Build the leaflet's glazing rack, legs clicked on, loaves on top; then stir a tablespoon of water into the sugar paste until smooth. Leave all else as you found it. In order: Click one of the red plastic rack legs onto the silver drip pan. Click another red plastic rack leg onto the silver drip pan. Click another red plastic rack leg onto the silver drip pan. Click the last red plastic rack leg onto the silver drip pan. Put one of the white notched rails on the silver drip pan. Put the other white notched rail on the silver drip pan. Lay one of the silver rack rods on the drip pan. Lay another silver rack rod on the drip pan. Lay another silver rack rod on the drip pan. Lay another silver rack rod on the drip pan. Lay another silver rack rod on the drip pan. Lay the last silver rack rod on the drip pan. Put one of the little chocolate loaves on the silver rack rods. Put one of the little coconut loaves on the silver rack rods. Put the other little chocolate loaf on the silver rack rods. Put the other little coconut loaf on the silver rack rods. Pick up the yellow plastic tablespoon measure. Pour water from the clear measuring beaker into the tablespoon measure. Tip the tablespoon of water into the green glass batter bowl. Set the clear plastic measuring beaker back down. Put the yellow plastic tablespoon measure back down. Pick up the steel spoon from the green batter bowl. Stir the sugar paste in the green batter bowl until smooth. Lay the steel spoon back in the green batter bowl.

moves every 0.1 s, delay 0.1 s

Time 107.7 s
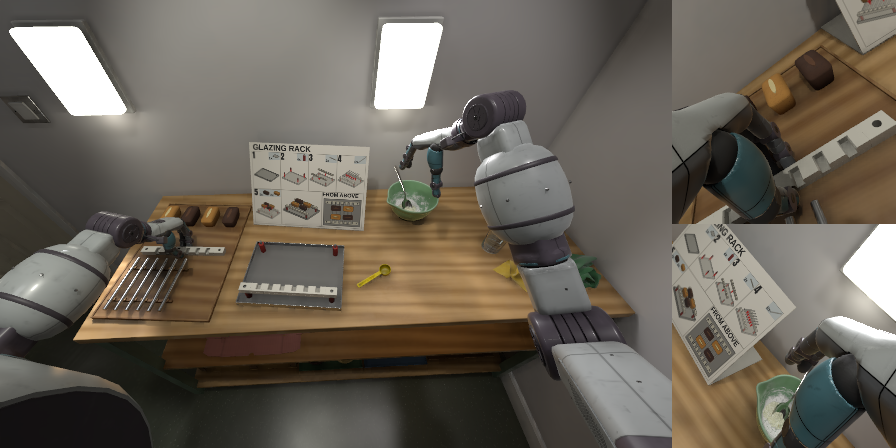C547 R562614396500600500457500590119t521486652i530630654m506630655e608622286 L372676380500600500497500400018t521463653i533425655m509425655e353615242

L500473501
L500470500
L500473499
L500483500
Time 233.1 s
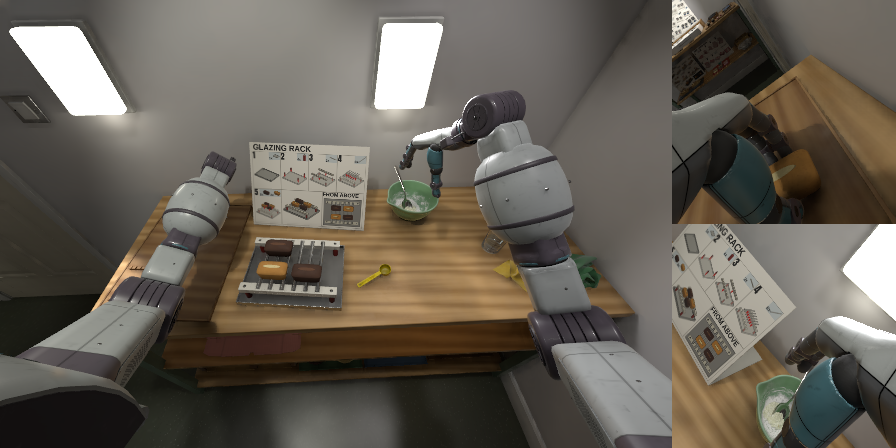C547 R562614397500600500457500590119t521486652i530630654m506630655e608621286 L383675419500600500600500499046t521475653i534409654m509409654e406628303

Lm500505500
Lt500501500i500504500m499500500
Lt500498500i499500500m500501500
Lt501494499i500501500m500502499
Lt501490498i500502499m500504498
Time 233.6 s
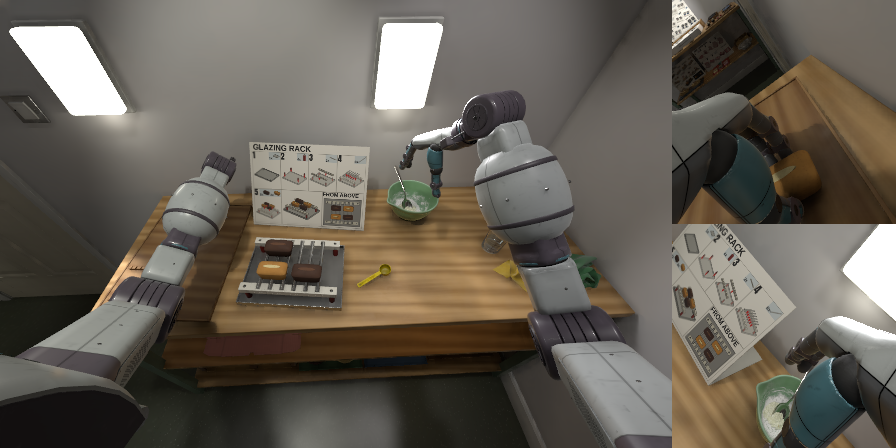C547 R562614397500600500457500590119t521486652i530630654m506630655e608621286 L383675419500600500600500499043t521475653i534412655m509411655e406628303

Lm500504499
Lt500492499i499504499m500505499
hold
hold
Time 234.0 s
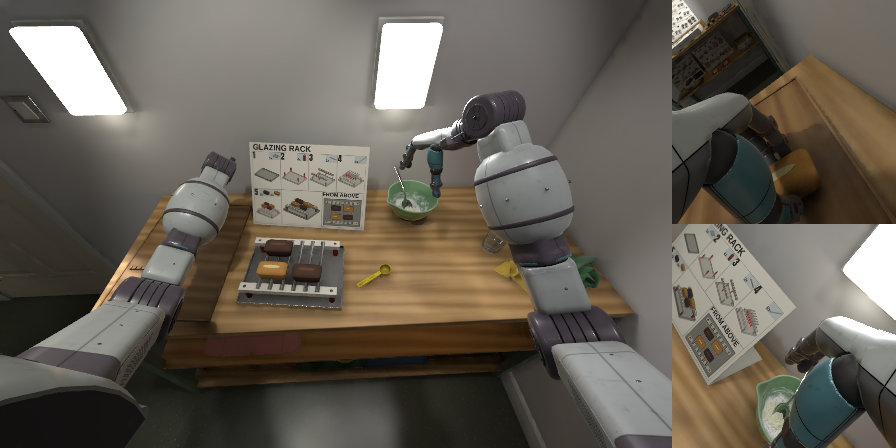C547 R562614397500600500457500590119t521486652i530630654m506630655e608621286 L383675419500600500600500499041t522473653i534412654m509412654e406628303

L500497499i500504500
L500492499e494498499
L499483499
L499474500
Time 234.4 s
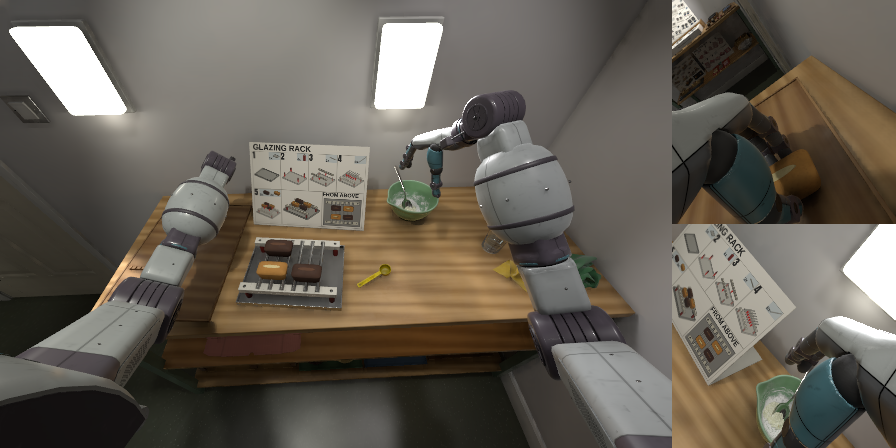C547 R562614397500600500457500590119t521486652i530630654m506630655e608621286 L383673419500600500600500499041t521473653i534412655m509412654e405628303

L500466501
L500464501
L500472500
L500486500
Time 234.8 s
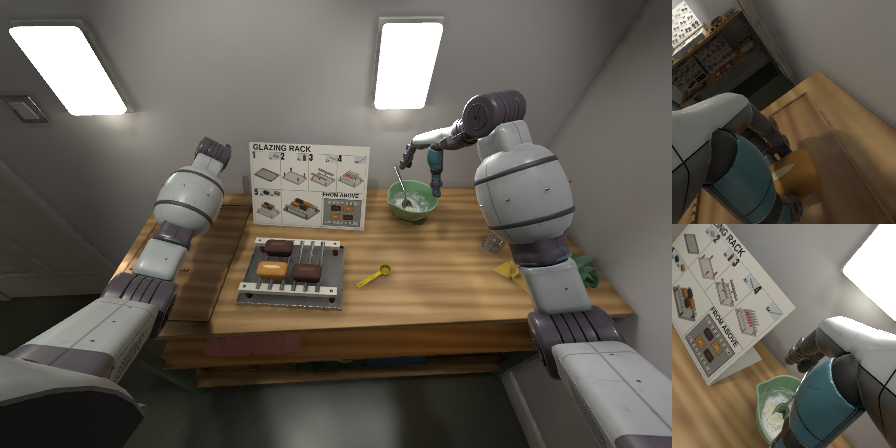C547 R562614397500600500457500590119t521486652i530630654m506630655e608621286 L382661419500600500600500499040t521473653i534412655m509413654e403625305

hold
hold
L500499501
hold
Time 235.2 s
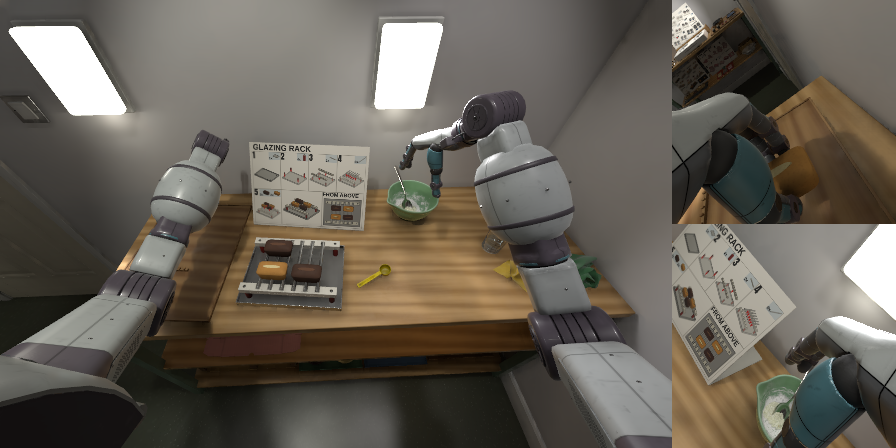C547 R562614396500600500457500590119t521486652i530630654m506630655e608621286 L382657419500600500600500499039t521473653i534413655m509413654e403624305

hold
hold
L500499500
hold
hold
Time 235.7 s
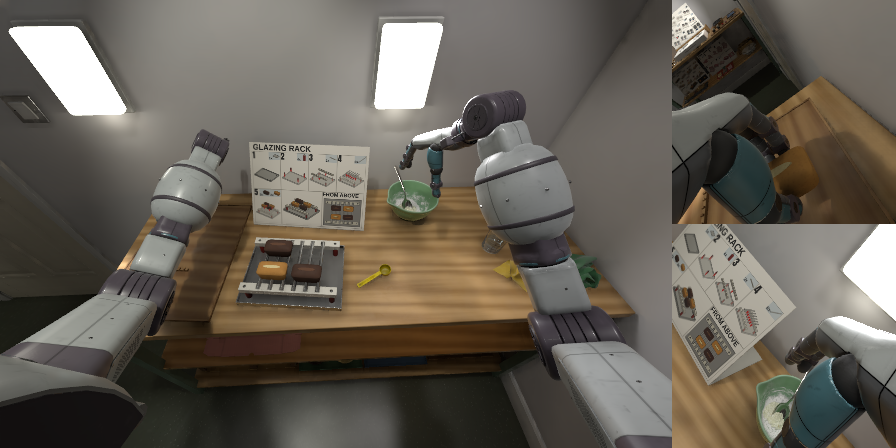C547 R562614397500600500457500590119t521486652i530630654m506630655e608621286 L383657419500600500600500499039t521473653i534413655m509413654e403624305

L500500500
L500498500
L501487500
L504474498500502500500
L517467490500508500500
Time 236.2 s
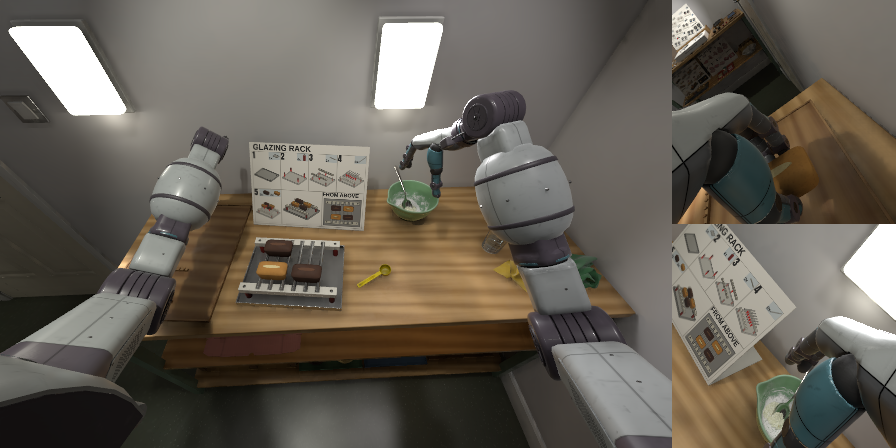C547 R562614396500600500457500590119t521486652i530630654m506630655e608621286 L383651419500600500600500498039t521473653i534413655m509413654e402623306

L531469480500516500500e486507483
L546483473500522500500e486515474
L554496471500525500500e489519471
L559508470499527500500e493520470
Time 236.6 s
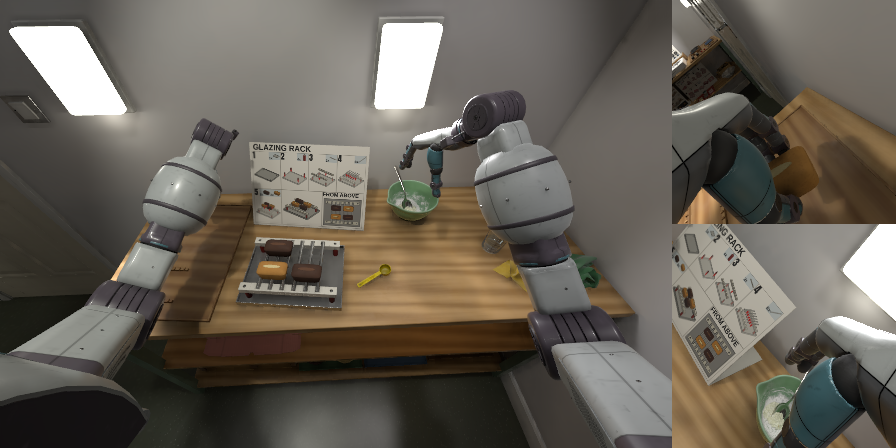C547 R562614397500600500457500590119t521486652i530630654m506630655e608622287 L400643410499600501595501470039t521473653i534413655m509413654e397629297

L560508470499528499500e493518471
L561505470499528499500e495514475
L562504469499527499500e496512478
L562503469499527499500e497510481
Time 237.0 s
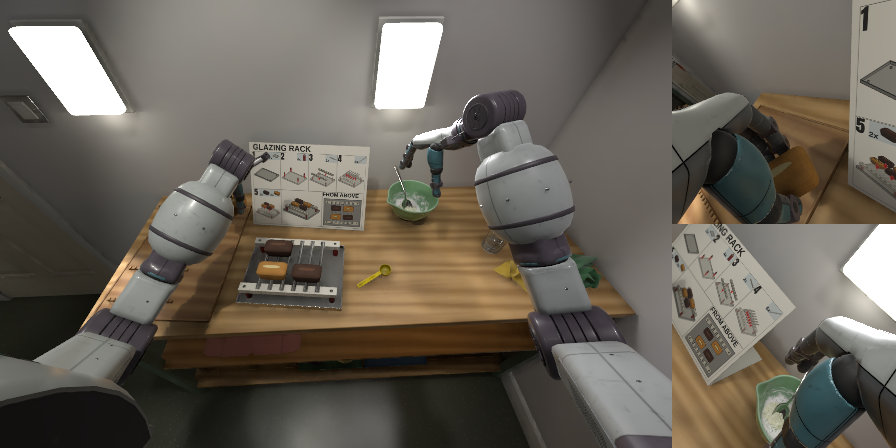C547 R562614396500600500457500590119t521486652i530630654m506630655e608622286 L425646397499600501576502435039t521473653i534413655m509413654e395635285

L560502469499527499500e497508484
L560501470499527498500e498506487
L560498470499528498500
L560495470499528499500
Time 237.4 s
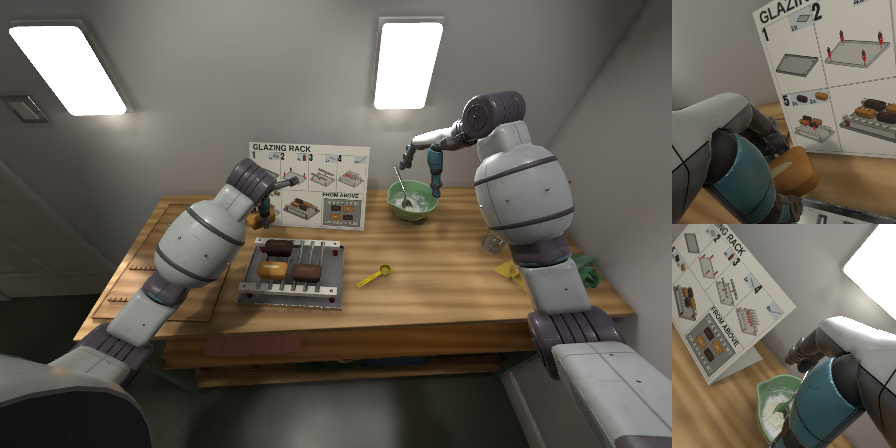C547 R562614397500600500457500590119t521486652i530630654m506630655e608622286 L447646386499600501551501414039t521473653i534413655m509413654e394637281

L560495470499527499500
L561496471499527499500e506503502
L559501473499527499500e506503502
L547519478499522499500e504506494
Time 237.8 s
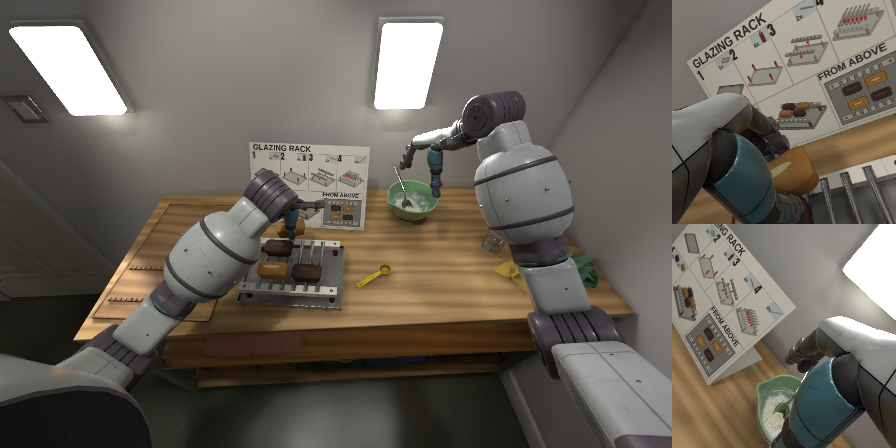C547 R562614397500600500457500590119t521486652i530630654m506630655e608621287 L472644374498600501514501401039t521473653i534413655m509413654e395638280

L533536483499515498500e501509485
L516540491499508498500
L505531498
L500519501
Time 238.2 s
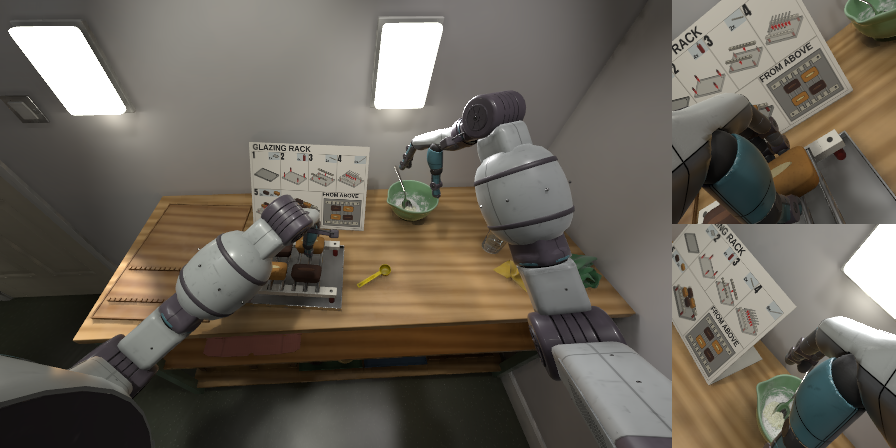C547 R562614396500600500457500590119t521486652i530630654m506630655e608621286 L483658368499600500495500400039t521473653i534413655m509413654e396641275

L500510500
L500504500
hold
L500500500
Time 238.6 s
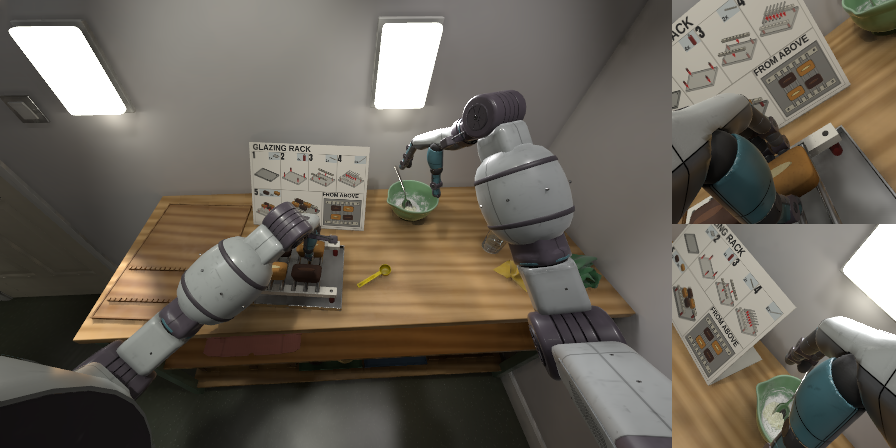C547 R562614396500600500457500590119t521486652i530630654m506630655e608621286 L483661369500600500495500400039t521473653i534413655m509413654e396642273

hold
Lt500494499i500503499m499503499
Lt500498500i500501500m500501500
Lt500501500i500499500m500499500
